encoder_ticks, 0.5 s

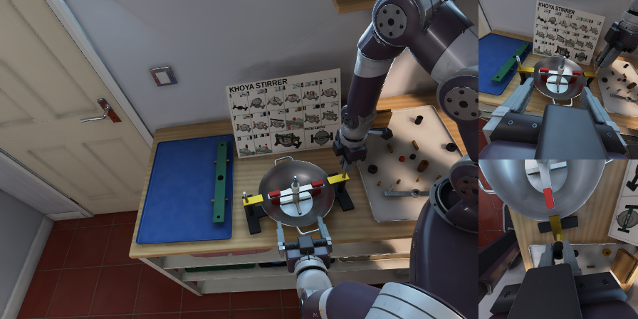R joints 41 33 20 124 2 3 -69, 277 -375 182, 0 0 -100, 44 -90 0, 20. L joints -26 13 84 70 -50 -58 11, 381 -131 228, 29 -87 -40, -95 -32 0, 94. Torso joints 910. Base. Camera 338 150 937, 29 -52 -80, -95 -27 -18
2511,2424,2272,3459,2070,2083,1264,20,1750,2193,3008,2840,1474,1393,2171,94,910,0,0,2048

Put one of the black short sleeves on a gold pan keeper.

2513,2476,2313,3413,2056,2036,1277,0,1750,2201,3010,2833,1476,1392,2169,94,913,0,0,2048
